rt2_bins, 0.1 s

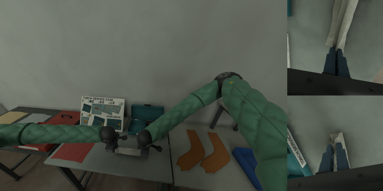R 534 -34 75, 26 -5 -96, -95 17 -26, 8. L 570 171 76, 26 -5 -96, -95 17 -27, 3. Camera 155 -1 720, 87 -4 -49, -5 -100 0

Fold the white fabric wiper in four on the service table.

0 123 129 123 127 124 128 240 123 129 123 128 124 128 255
